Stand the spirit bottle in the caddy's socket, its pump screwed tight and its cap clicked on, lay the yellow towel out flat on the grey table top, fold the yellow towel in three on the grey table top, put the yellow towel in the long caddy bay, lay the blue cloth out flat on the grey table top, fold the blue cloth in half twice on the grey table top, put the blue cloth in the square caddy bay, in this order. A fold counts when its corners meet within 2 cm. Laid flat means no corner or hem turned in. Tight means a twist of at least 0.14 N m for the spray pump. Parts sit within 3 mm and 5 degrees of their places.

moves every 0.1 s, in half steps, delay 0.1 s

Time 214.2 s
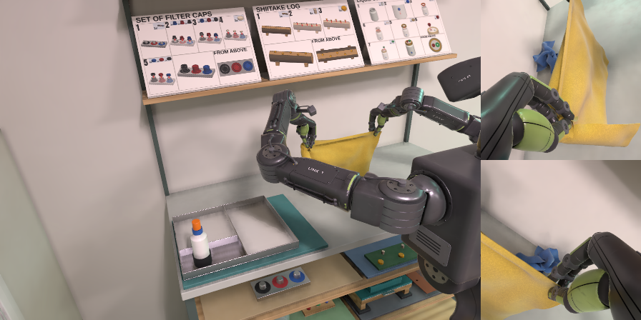C524 R628609545493597525473474593000t515537625i525551626m507550625r490543556l478541551e705603497 L556609523500600500425500433000t517452621i525445625m503447623r490457556l478458551e518587442

hold
R500498497 L500498497
hold
hold
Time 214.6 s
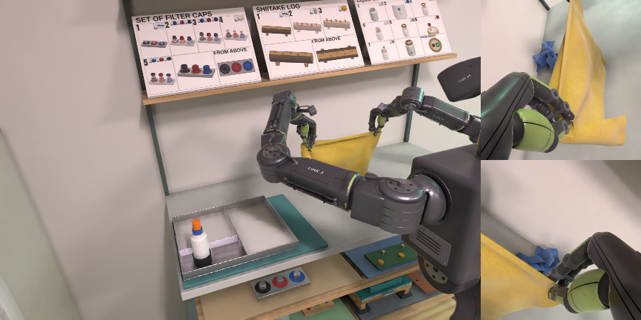C524 R627609545493597525473474593000t515537625i525551626m507550625r490543556l478541551e705603497 L556609523500600500425500433000t517452621i525445625m503447623r490457556l478458551e518587442

hold
hold
hold
hold
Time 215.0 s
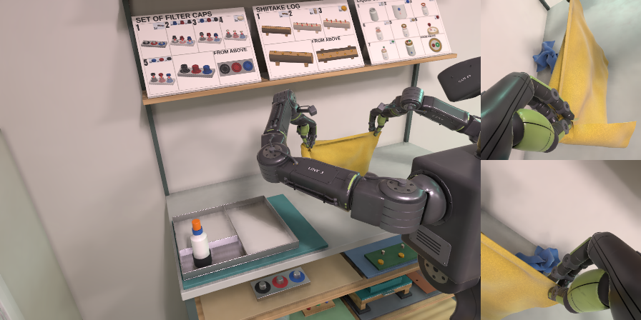C524 R627609545493597525473474593000t515537625i525551626m507550625r490543556l478541551e705603497 L556609523500600500426500433000t517452621i525445625m503447623r490457556l478458551e518587442

hold
hold
hold
hold
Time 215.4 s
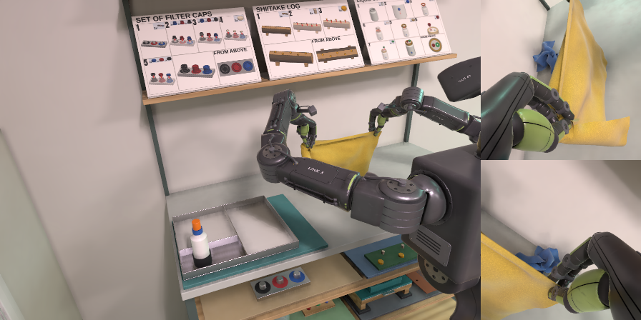C524 R627609545493597525473474593000t515537625i525551626m507550625r490543556l478541551e705603497 L556609523500600500426500433000t517452621i525445625m503447623r490457556l478458551e518587442

hold
hold
hold
hold
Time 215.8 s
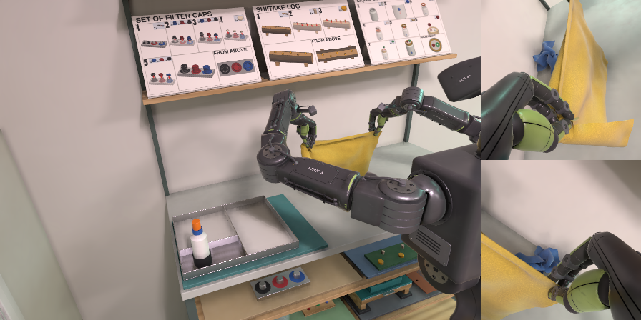C524 R627609545493597525473474593000t515537625i525551626m507550625r490543556l478541551e705603497 L556609523500600500426500433000t517452621i525445625m503447623r490457556l478458551e518587442

hold
hold
hold
hold
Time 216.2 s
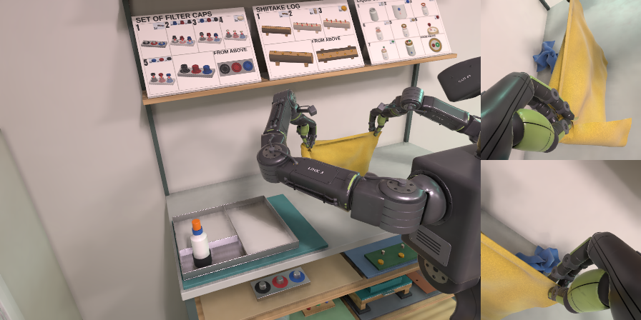C524 R627609545493597525473474593000t515537625i525551626m507550625r490543556l478541551e705603497 L556609523500600500426500433000t517452621i525445625m503447623r490457556l478458551e518587442

hold
hold
hold
hold
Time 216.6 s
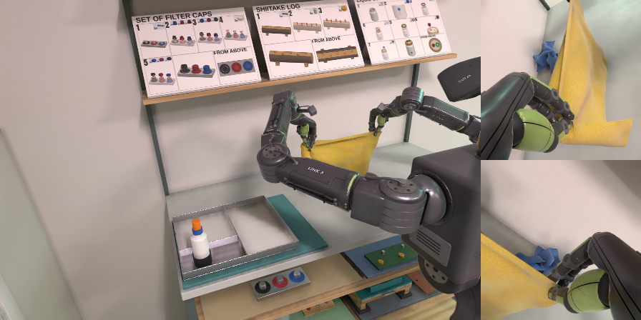C524 R627609545493597525473474593000t515537625i525551626m507550625r490543556l478541551e705603497 L556609523500600500426500433000t517452621i525445625m503447623r490457556l478458551e518587442

hold
hold
hold
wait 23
R497482489503498500500 L509506494500498497500
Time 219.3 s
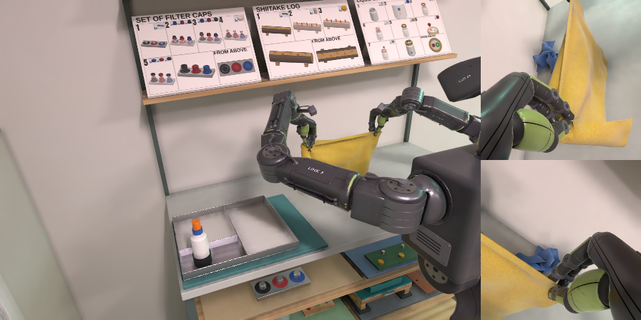C524 R627609545493597525473474593000t515537625i525551626m507550625r490543556l478541551e705603497 L556609523500600500426500433000t517452621i525445625m503447623r490457556l478458551e518587442

R495466480506498503500 L518518493500494494500
R489450472510496504500 L528530492500490492500
R485442464513494504500 L536536491500488489500
R485436462513494504500 L540542489499484484500
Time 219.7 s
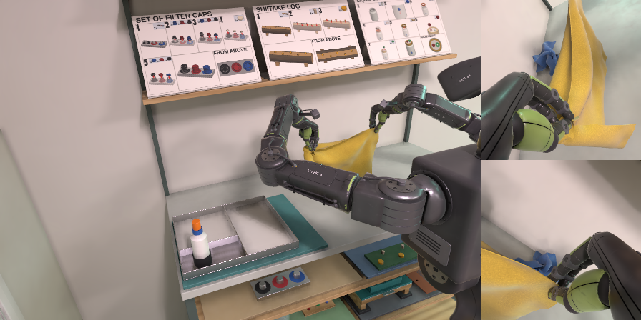C524 R626603542491595528472470591000t515537625i525551626m507550625r490543556l478541551e705601497 L559613523504600500428503430000t517452621i525445625m503448623r490457556l478458551e516590440

R485434464514494506500 L541542488500484483500
R485436467514492506500 L538538488500484483500
R486442469514492506500 L537534489499484484500
R488450473515492507500 L531530489499482484500
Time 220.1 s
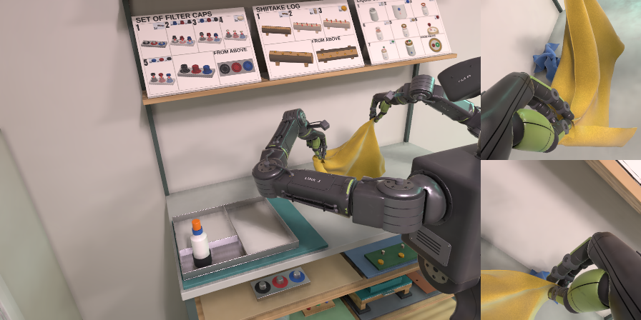C524 R622590535486592538469460586000t515537625i525551626m507550625r490543556l478541551e703595498 L568622521516599500438510423000t517452621i525445625m503448623r490457556l478458551e514597437

R489456474515492507500e491496503 L524526488499482482500
R492462477514494506500 L516522488499484482500
R492470480514494506500 L510518487500484483500
R493476484511494506500 L507512487500484486500t501485492i497510495m502507496r500501502l500501501
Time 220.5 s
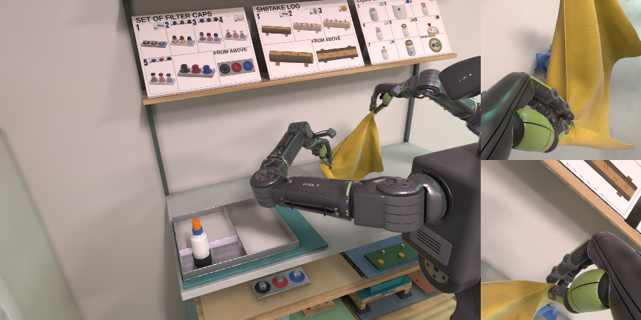C524 R620580530479586546466449579000t514537625i525551626m507549625r490543556l478541551e702593498 L574629519528596502450516415000t517452621i525445625m503448623r490457556l478458551e511602433

R496480487507496504500 L503506486499486487500t499501500i498501499m502499500r500502506l500501503
R497482489506498503500 L500504486499488487500t498525503i499484501m502481502r500503506l501503506
R497484491504498501500 L499504487500486486500t497517503i499492501m502489502r500501507l501502507
R494484491503498500500 L499504484499484484500t497525502i499485500m502482501
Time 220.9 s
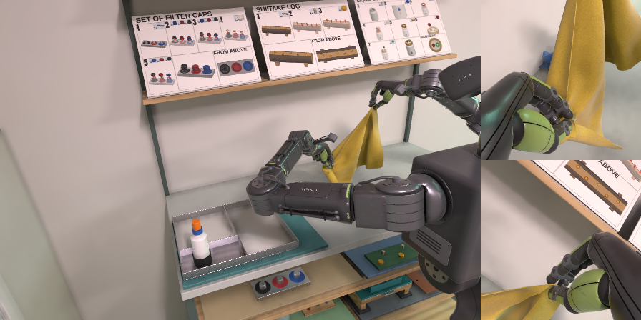C524 R618576528475582551466443575000t514538625i525551626m507549625r490543556l478541551e702592498 L575631516537593505461521410002t517458622i524440625m505442624r490460561l478460554e509604428

R494484491503498500500 L499502482499482482500t499524500i500480499m501479500r500499503e486502471
R495484489504498501500 L499504482499482482500m500482500r500500502
R495484489 L499504482500480480500t500511500
R496484490503500503500 L499506479499478479500i500497500
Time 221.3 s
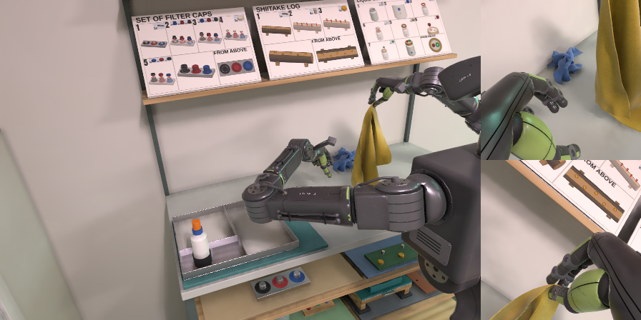C524 R617573526474581553465441573000t514538625i525551626m507549625r490543556l478541551e700590498 L574632513548587510476524406057t515489624i524417625m507417626r490460566l479461559e506606421

R496484490504500501500 L499504476499476479500
R496484490504498501500 L500504477499478479500
R496484490 L502504476498478477500
R497484491501498501500 L503504475498478477500
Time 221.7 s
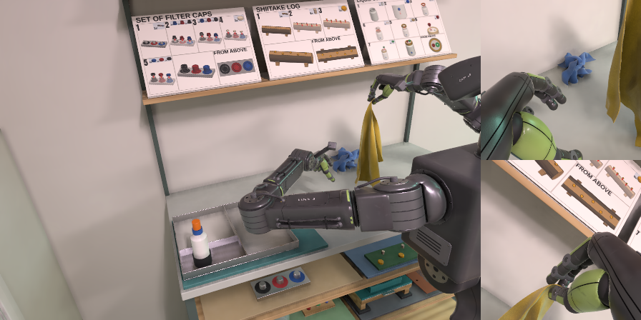C524 R615570524473579555465439571000t514538625i525551626m507549625r490543556l478541551e699588499 L574633509559579519496526404063t515492625i524414625m507415626r490460566l479461559e503608413

R496484490504498501500 L502504473499478479500
R496484490 L502502470499478479500
R495484489 L503502469499478479500
R493484490501500501500 L503502472499480479500
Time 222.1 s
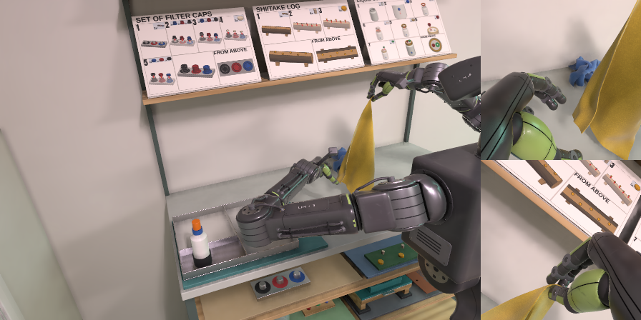C524 R614567523472578556465437570000t514538625i525551626m507549625r490543556l478541551e697586499 L575634504567569529516524404063t515492625i524414625m507415626r490460566l479461559e502612405

R494486491504498501500 L503502475499482482500
R497488494 L502502479499486484500
R499490496 L503502483500490489500
L504500490500494494500
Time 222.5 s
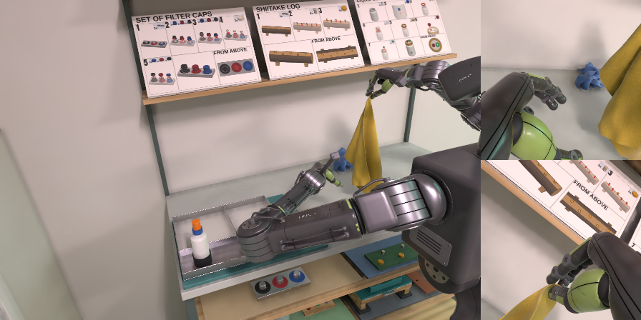C524 R612564521471577557464436568000t514538625i525551626m507549625r490543556l478541551e696584499 L575634499571559537532520407063t515492625i524414625m507415626r490460566l479461559e502616398

hold
R503498497
hold
R503498497
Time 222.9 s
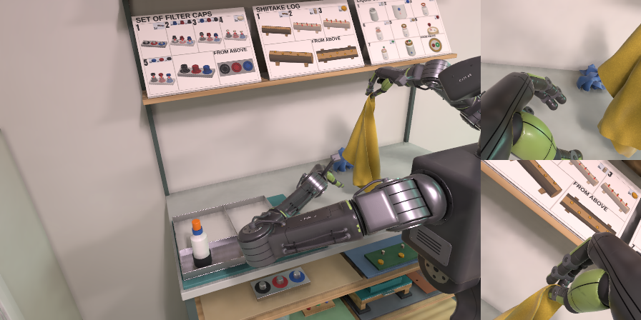C524 R612564521471577557465436568000t514538625i525551626m507549625r490543556l478541551e695584499 L575634498572557539535519408063t515492625i524414625m507415626r490460566l479461559e502618397

hold
R504498499 L504496499
L506496500
R506498497
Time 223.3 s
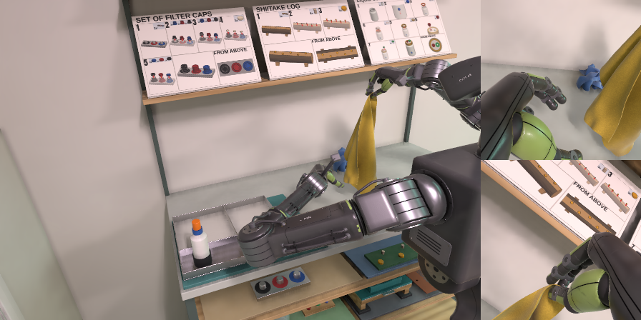C524 R612564521471577557465436568000t514538625i525551626m507549625r490543556l478541551e695584499 L575634498572557539535519408063t515492625i524414625m507415626r490460566l479461559e502618397

hold
hold
R501498499
hold
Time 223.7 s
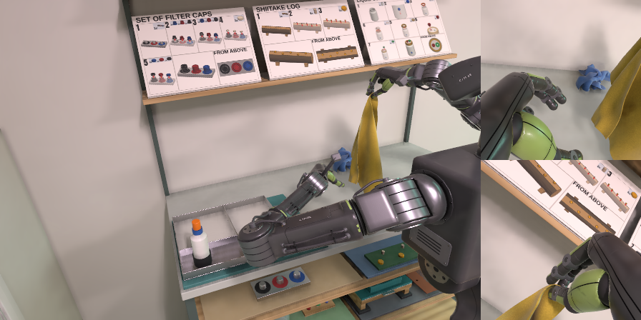C524 R612564521471577557465436568000t514538625i525551626m507549625r490543556l478541551e696584499 L576634498572557539535519408063t515492625i524414625m507415626r490460566l479461559e502618397

hold
hold
hold
hold
